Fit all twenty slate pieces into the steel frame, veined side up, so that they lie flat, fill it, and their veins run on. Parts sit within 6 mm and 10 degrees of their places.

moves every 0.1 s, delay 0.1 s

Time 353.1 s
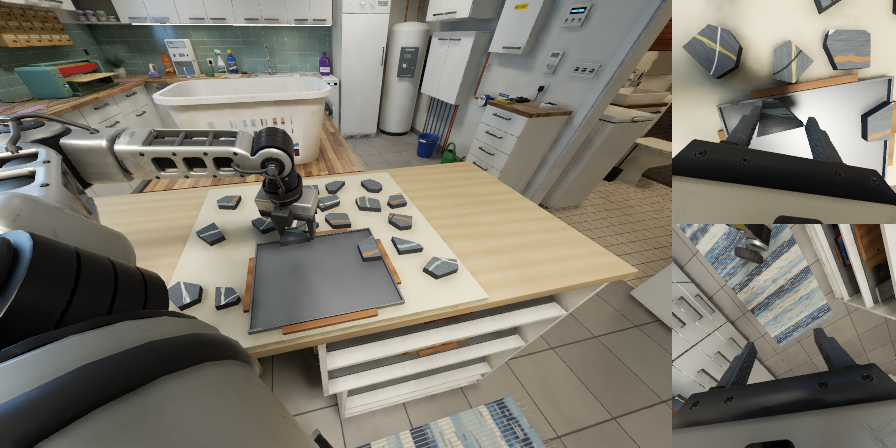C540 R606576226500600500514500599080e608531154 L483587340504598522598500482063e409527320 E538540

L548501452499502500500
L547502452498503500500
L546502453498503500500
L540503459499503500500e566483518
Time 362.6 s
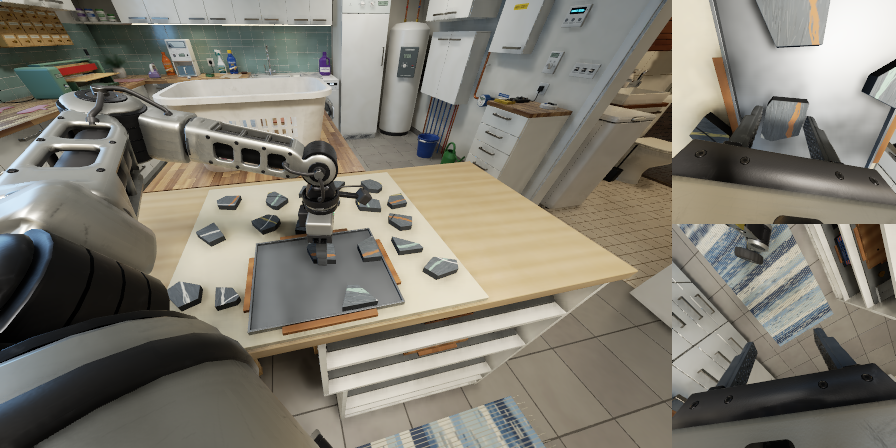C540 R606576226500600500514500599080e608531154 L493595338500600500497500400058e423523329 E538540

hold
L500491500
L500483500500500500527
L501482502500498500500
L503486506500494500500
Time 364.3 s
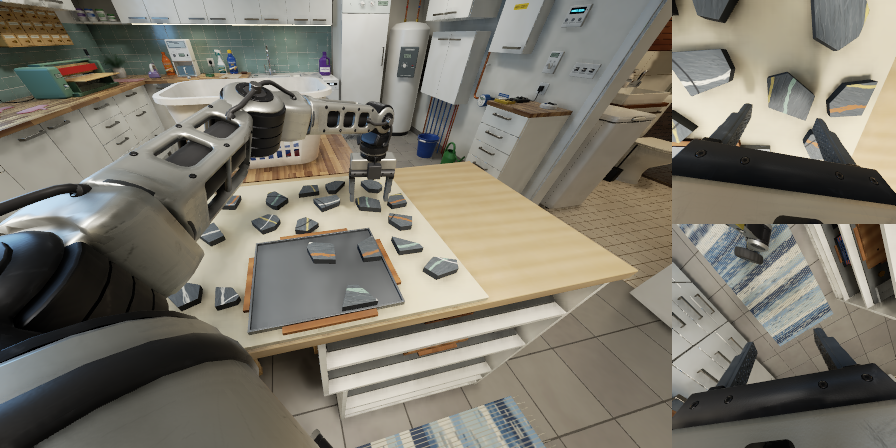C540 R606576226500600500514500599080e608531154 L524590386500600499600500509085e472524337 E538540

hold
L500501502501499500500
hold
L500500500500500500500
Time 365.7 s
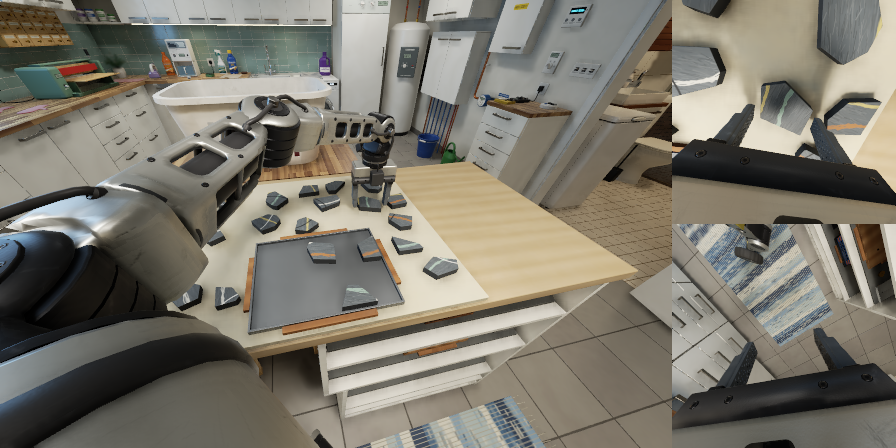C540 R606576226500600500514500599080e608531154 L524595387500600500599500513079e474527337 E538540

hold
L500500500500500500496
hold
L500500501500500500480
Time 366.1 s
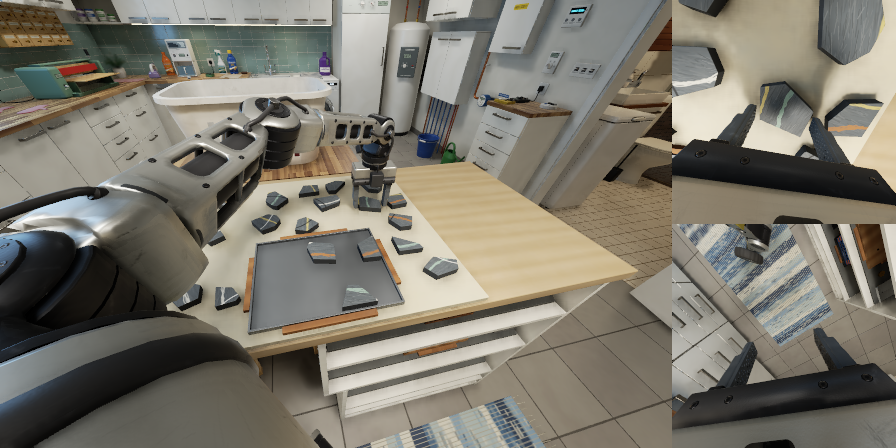C540 R606576226500600500514500599080e608531154 L524596387500600500599500513075e474527337 E538540

hold
L500500500
hold
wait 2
L500491500
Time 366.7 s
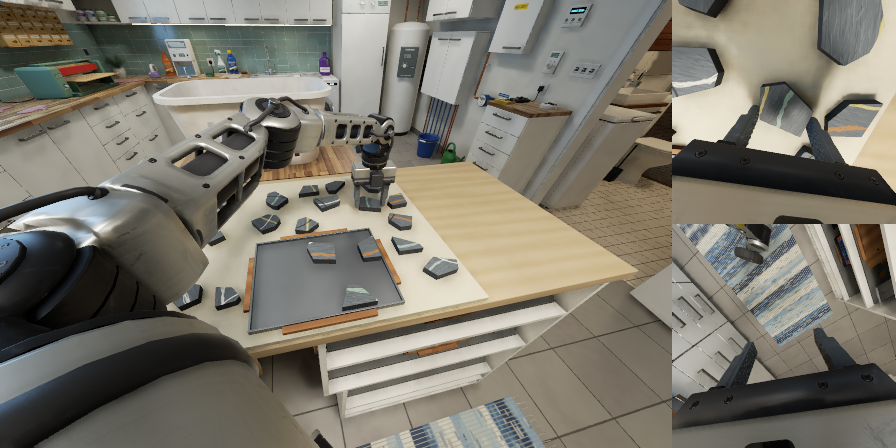C540 R606576226500600500514500599080e608531154 L524596387500600500599500513066e474528337 E538540

L499482498500501500500
L498478491500505500500
L496482481500511500500
L494488467500519500500
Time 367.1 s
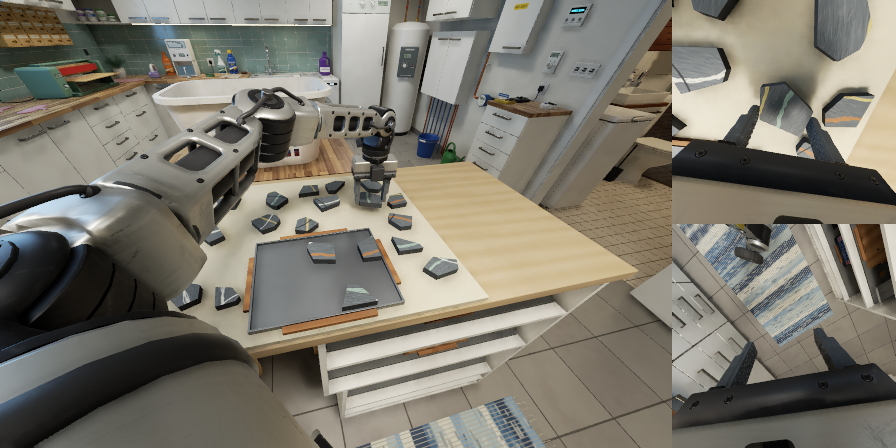C540 R606576226500600500514500599080e608531154 L524589384500600500600500507066e468522337 E538540

L491493454500526500500
L489497445500531500500e463486499
L489499440500534500500e467488497
L489500437499535500500
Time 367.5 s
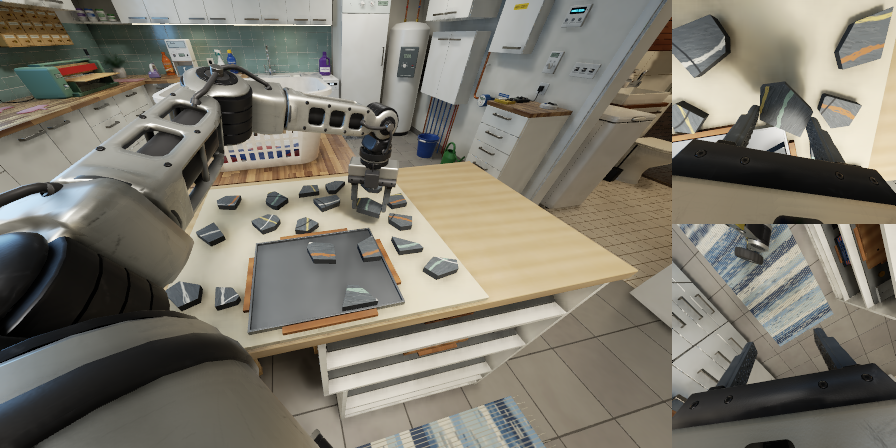C540 R606576226500600500514500599080e608531154 L520587364500600501595500468066e453516337 E538540

L488500437499536501500
L488500437499536501500
L488500437499536500500
L489500438499535500500e492496498
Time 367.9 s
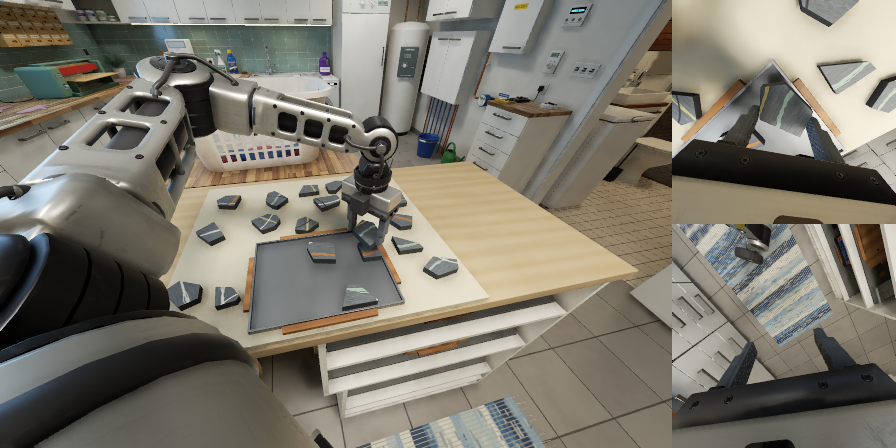C540 R606576226500600500514500599080e608531154 L515587337500600501566500425066e444515335 E538540

L489500440500534500500e498496499
L491500448500530500500e502497500
L492500459499524500500e507497499
L495500474499515501500
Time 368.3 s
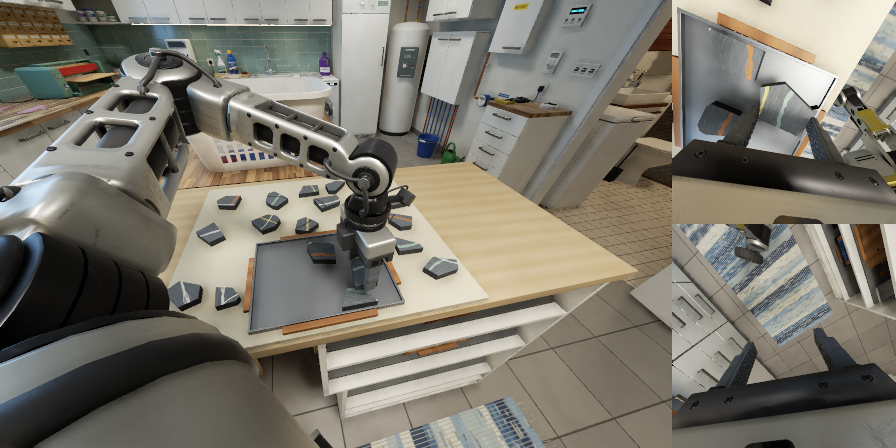C540 R606576226500600500514500599080e608531154 L511587314501600501525501403066e445514335 E538540

L498500486499508501500
L500499494
hold
L500500500
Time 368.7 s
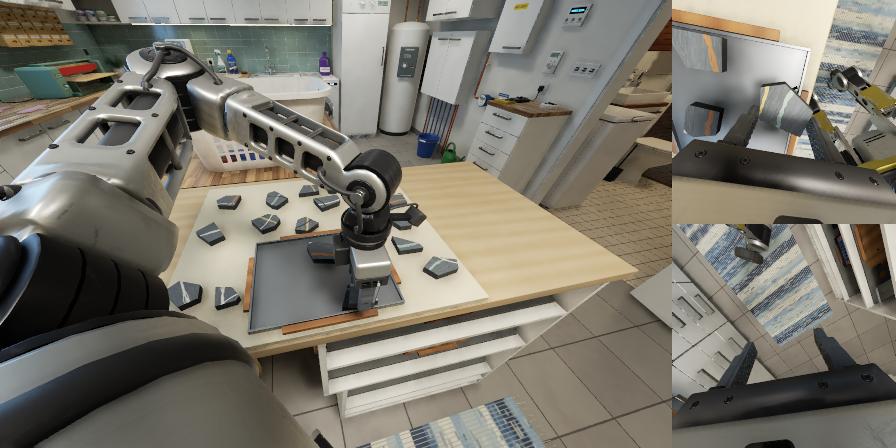C540 R606576226500600500514500599080e608531154 L510587308500600500515500401066e446513335 E538540

hold
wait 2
B500500504
B500500516
B500500534
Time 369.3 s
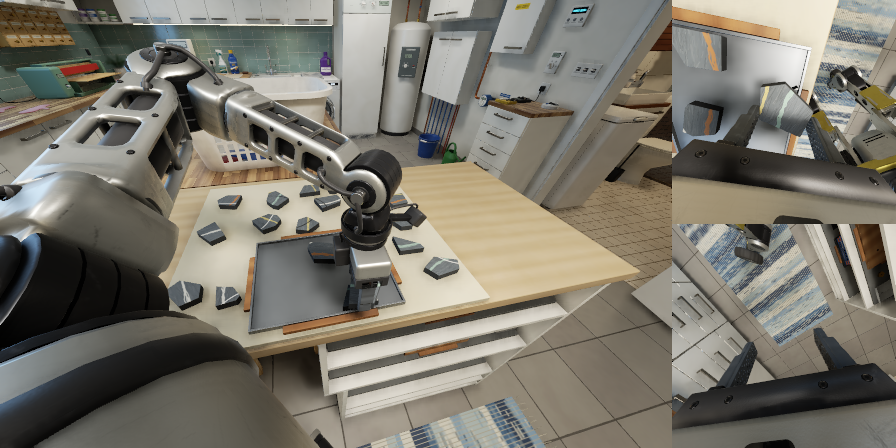C540 R606576226500600500514500599080e608531154 L510587308500600500515500401066e446513335 E538540

R500500501 L499500500500500499500 B500500548
B500500551
L499499500 B500500543
R500500500 B500500526
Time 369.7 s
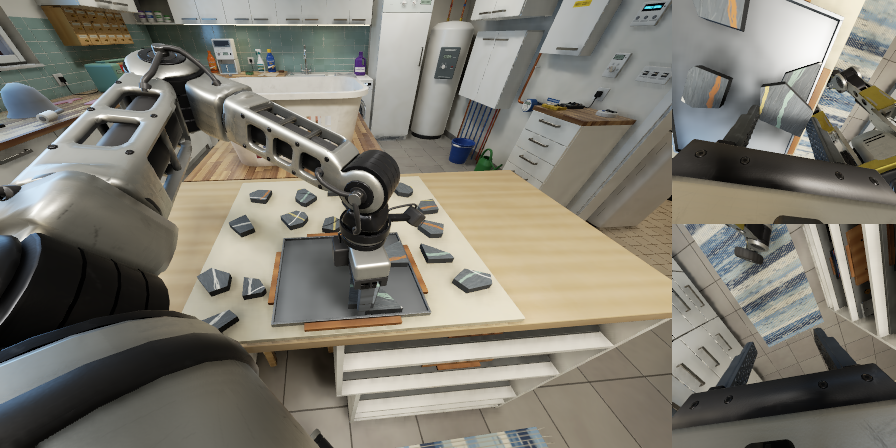C540 R607576226500600500514500599080e608530154 L510587308501600500515500401066e445513335 E538540

L501499500
R500500499
hold
hold
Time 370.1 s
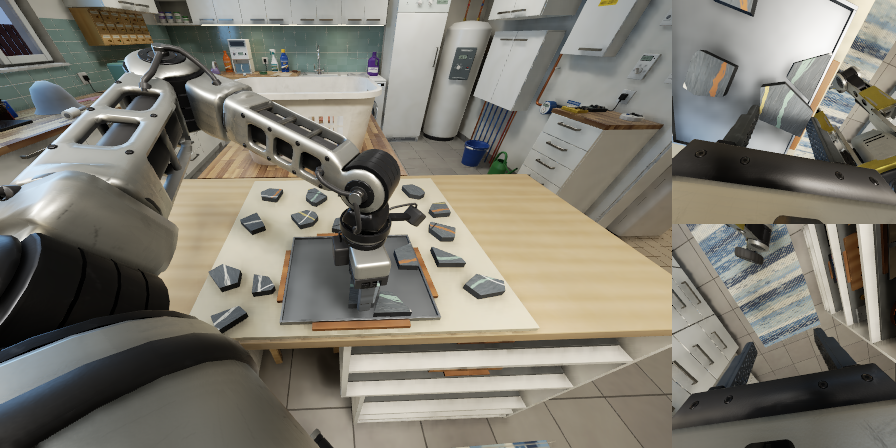C540 R606576226500600500514500599080e608531154 L510587308501600500515500401066e445513335 E538540

hold
L500503500
L499506500
L499505500
hold
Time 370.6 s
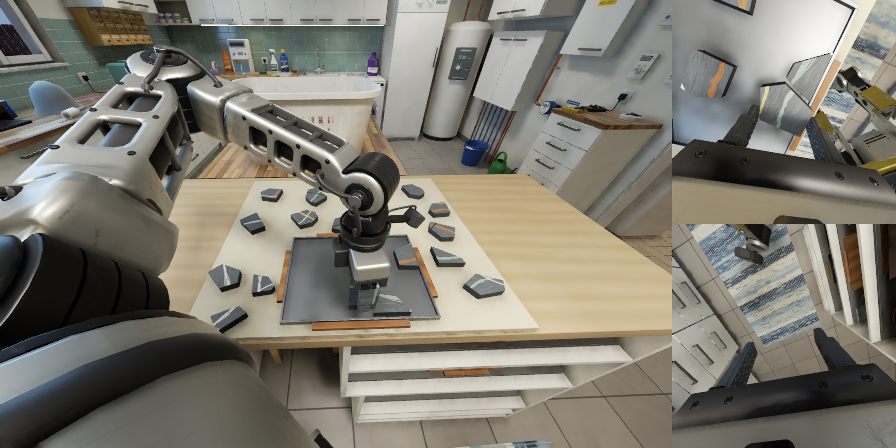C540 R606576226500600500514500599080e608531154 L510588308501600500515500401066e446514335 E538540

hold
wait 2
L500502501
L499506502500500501500
L499511501
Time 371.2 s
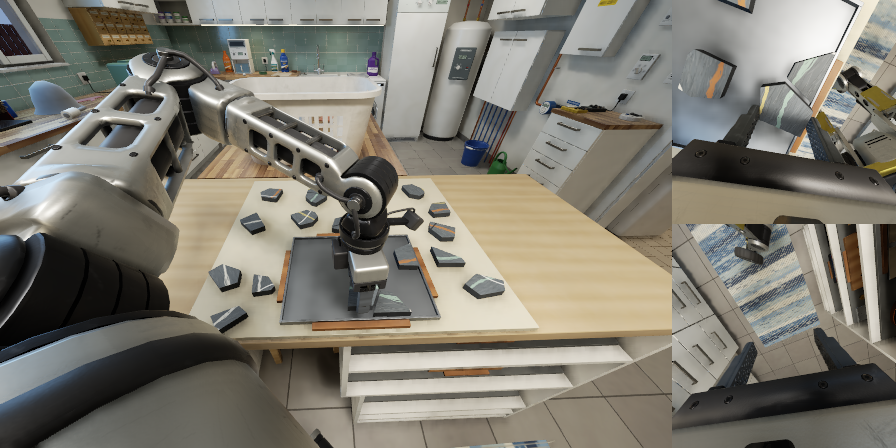C540 R606576226500600500514500599080e608531154 L510590309500600500515500401066e446515336 E538540

L500513500
L501511499
L502506498
L501503498
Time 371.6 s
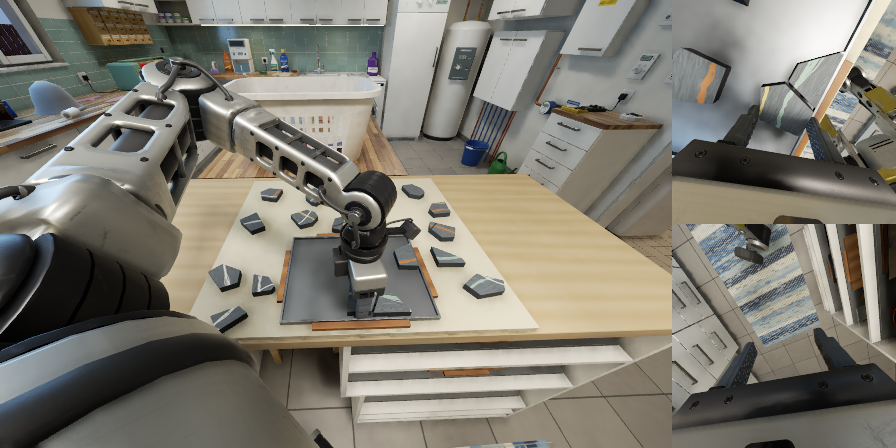C540 R606576226500600500514500599080e608531154 L510594309500600500515500401066e448517336 E538540

L500501499500500500514
L500500500500500500507
hold
hold
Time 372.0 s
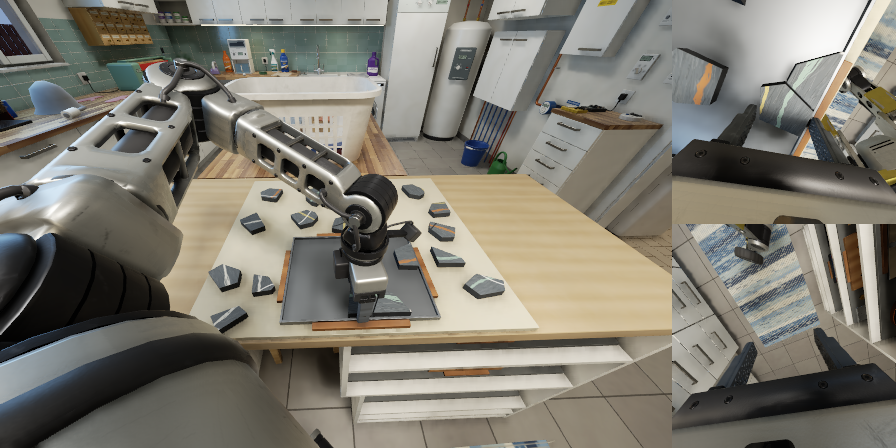C540 R606576226500600500514500599080e608531154 L510595308500600500515500401073e448517336 E538540

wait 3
L500492500
L500483500500500500509
L498481501500499500500
L495485506500497500500
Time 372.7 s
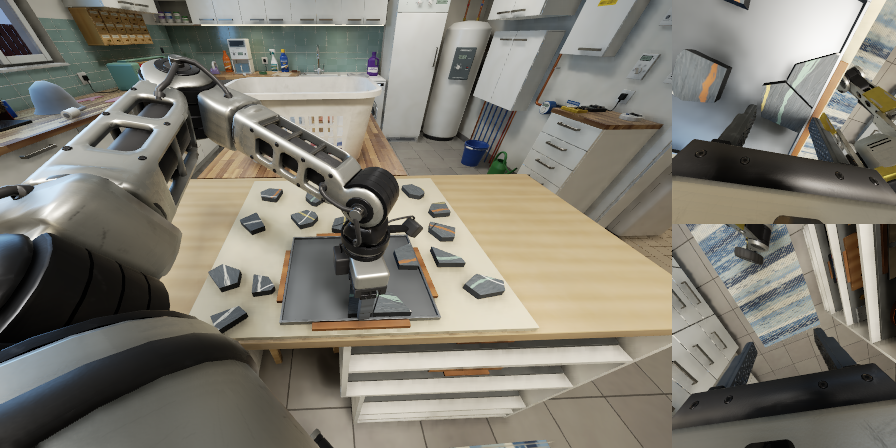C540 R606576226500600500514500599080e608531154 L510591308500600500515500401080e447515336 E538540

L486491520500492500500
L477495535500487500500e461504491
L468498548500482500500e452508486
L463499556500479500500
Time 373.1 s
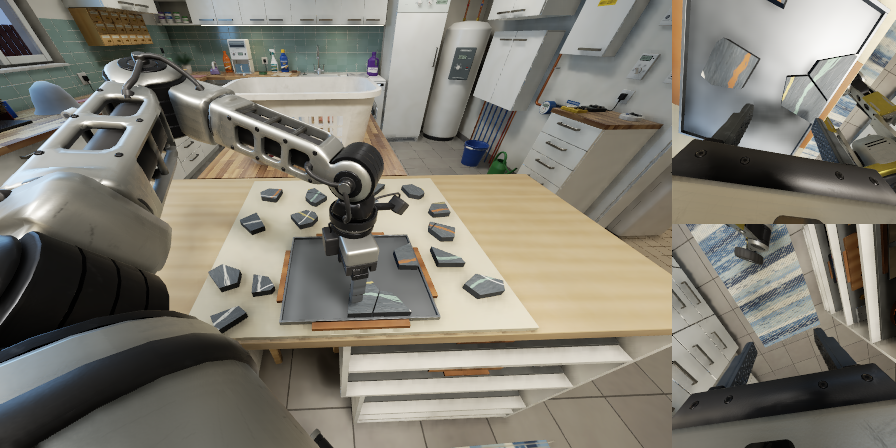C540 R606576226500600500514500599080e608531154 L503586319500600500529500404082e431516332 E538540

L460501559500477500500
L459501559500477500500
L459501560501477501500
L460500560501477501500
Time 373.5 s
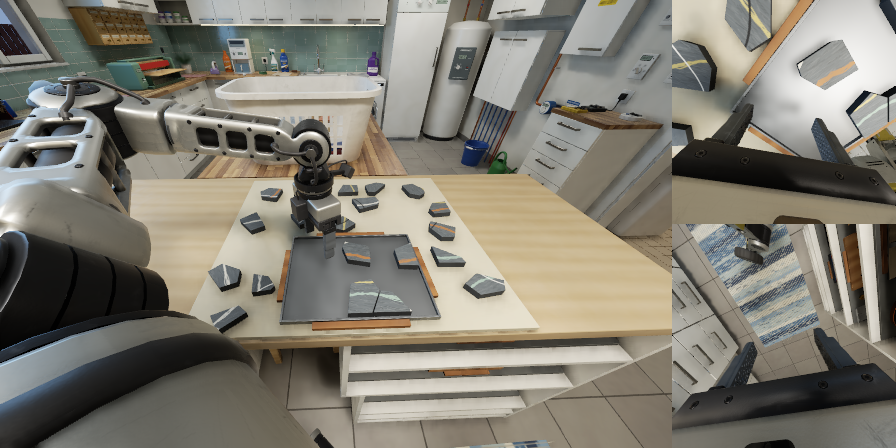C540 R606576226500600500514500599080e608530154 L488586340501600499555499417082e418522326 E538540

L460500561500477501500e491503494
L459501561500477500500e497500498
L460501561501477500500e503498502
L460503560501476501500
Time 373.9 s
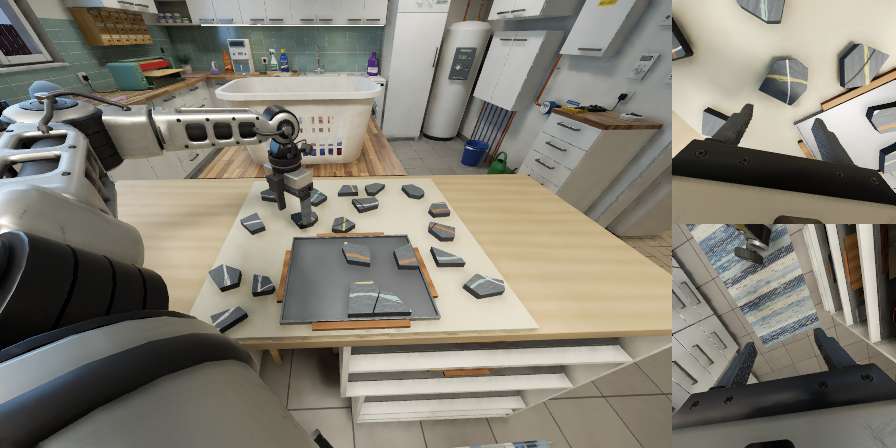C540 R606576226500600500514500599080e608531154 L468587369501600499583498444082e413525323 E538540

L461504560501477501500
L463505557501478501500
L469505548501482501500
L477505538501486500500
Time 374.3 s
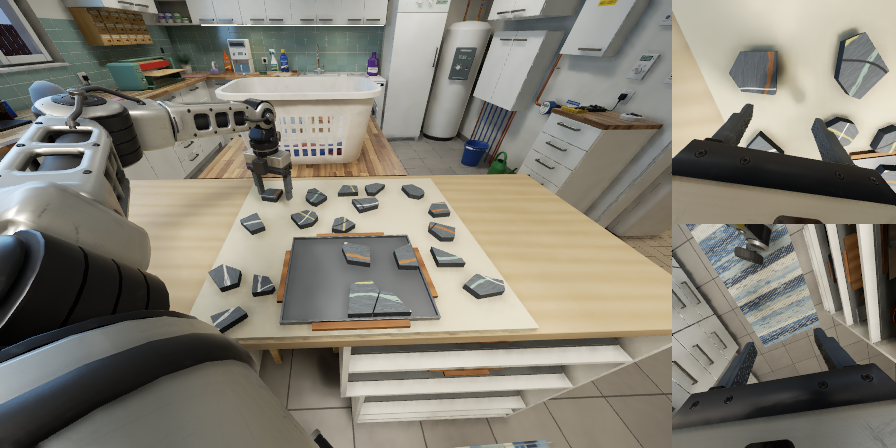C540 R606576226500600500514500599080e608531154 L451589392501600499596499474082e423524329 E538540

L486504524501491500500
L494503513
L499501505501499501500
L501500502
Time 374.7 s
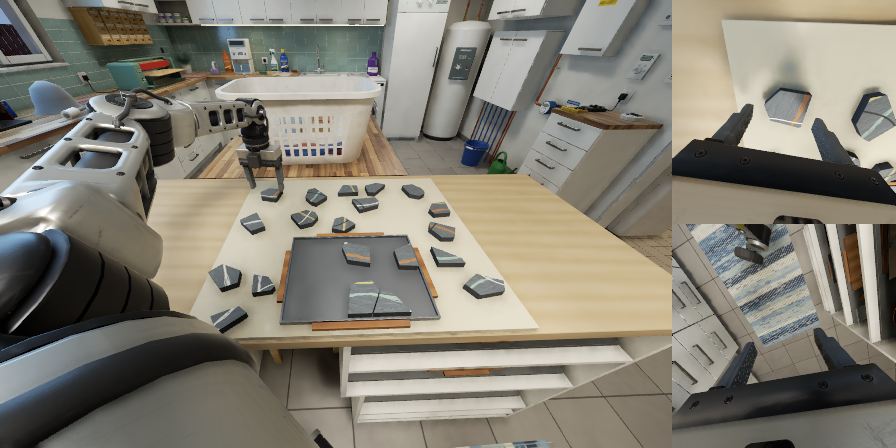C540 R606576226500600500514500599080e608531154 L446590401501600499599499484082e429525332 E538540

hold
hold
hold
L501505500501500500500
L502509500
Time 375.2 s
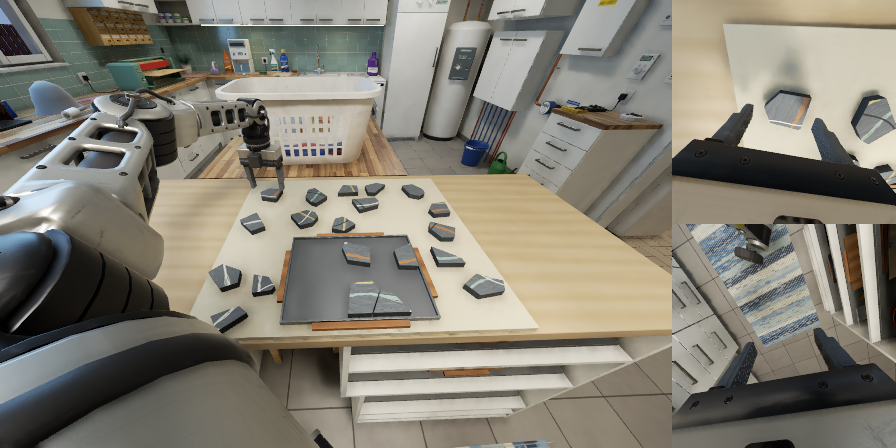C540 R606576226500600500514500599080e608531154 L446590401500600500599500484082e428526332 E538540

L502512500
L502511500500500500494
L500509500
L500505500
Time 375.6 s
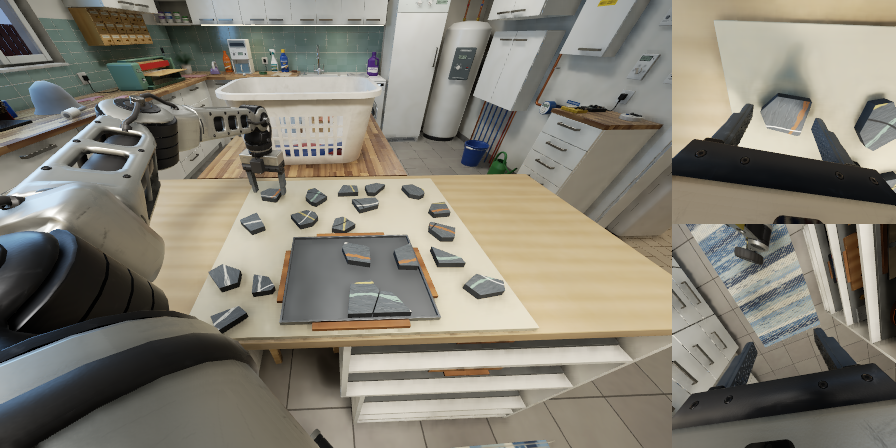C540 R606576226500600500514500599080e608531154 L446595401500600500599500484076e429527332 E538540

L500502500
hold
hold
L499500500500500500496
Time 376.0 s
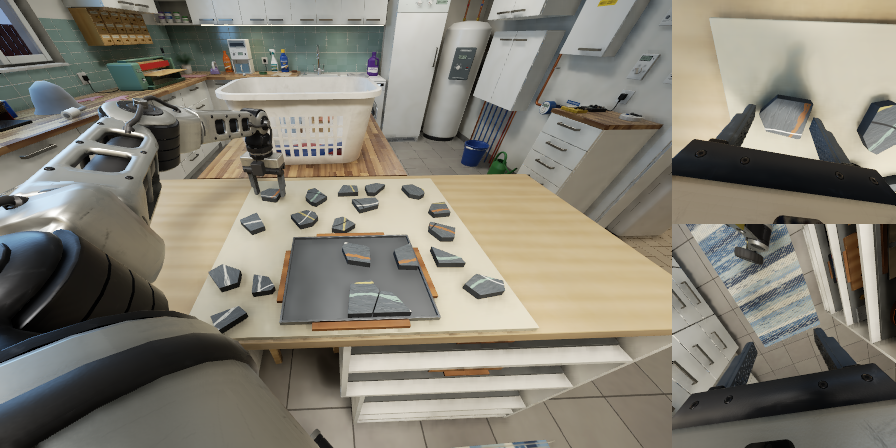C540 R606576226500600500514500599080e608531154 L447596401500600500599500484076e429527332 E538540

hold
L500500500
hold
L500500500500500500480
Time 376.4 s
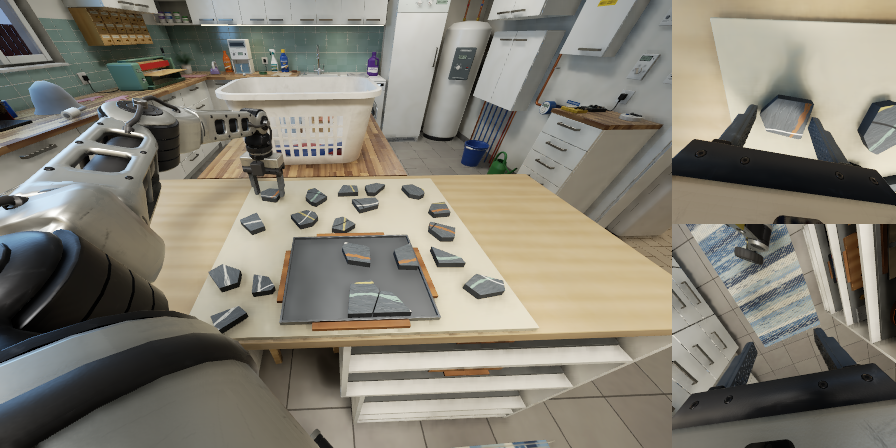C540 R606576226500600500514500599080e608531154 L446596401500600500599500484072e429527332 E538540

hold
hold
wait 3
L500492500
L502484499
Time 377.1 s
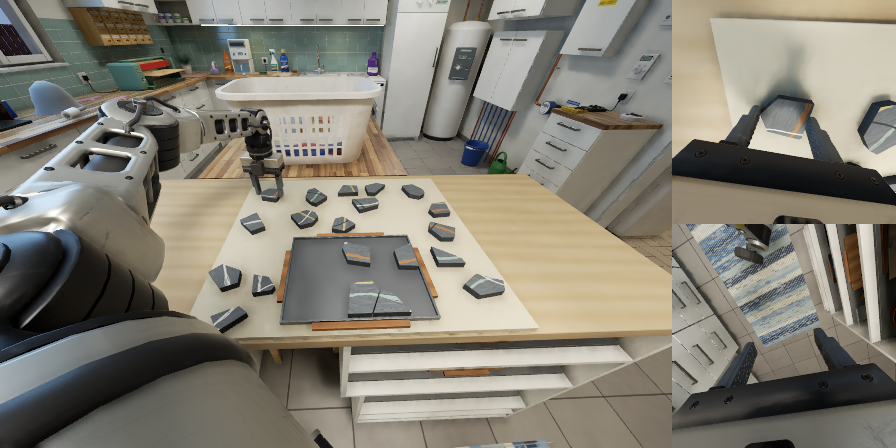C540 R606576226500600500514500599080e608531154 L446596401500600500599500484064e429527332 E538540

L508481494500504500500
L517484486500509500500e490488494
L531490474500516500500
L543494463500522500500
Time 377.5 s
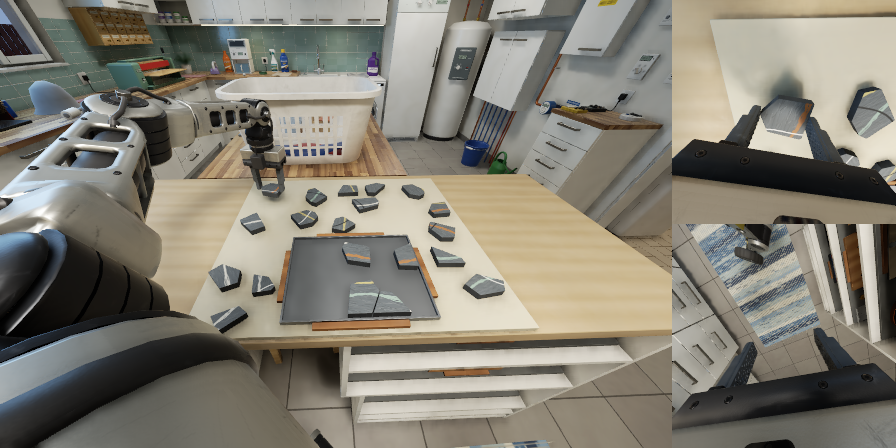C540 R606576226500600500514500599080e608531154 L451589397500600501597500476064e425523330 E538540

L550497457500526500500
L553498455500527500500
L554499454499528500500
L555499454499528499500e512493505
